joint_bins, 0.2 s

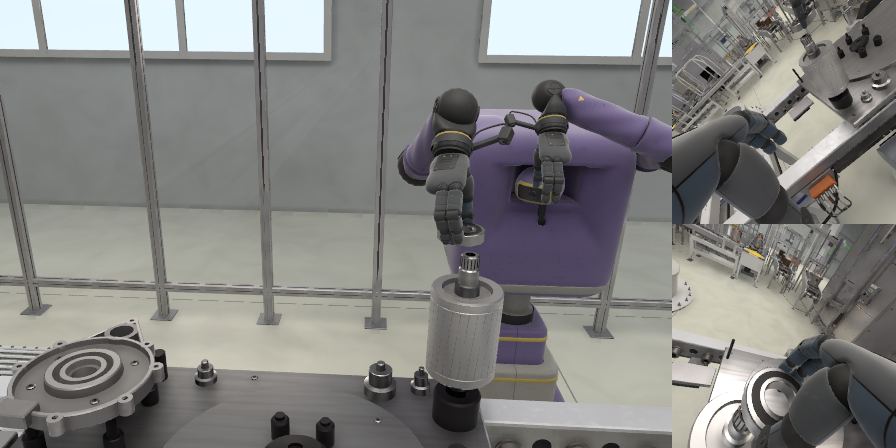R joints 93 18 -34 47 29 -87 38, 721 -299 1240, 14 18 -97, 90 -44 5, 64, tips 17 1 106, 26 81 107, 7 81 107. L joints 103 -5 -68 98 62 -115 91, 406 -82 1218, 0 0 -100, -100 0 0, 83, tips 17 11 104, 26 -92 107, 7 -92 107. Torso joints 384. Camera 1540 -440 1532, -94 -6 -34, -6 100 1

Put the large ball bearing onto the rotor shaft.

125 124 127 127 126 131 132 152 128 128 128 128 128 128 128 128 128 128 128 128 128 128 128 128 255 128 128 128 128 128 128 128 128 128 128
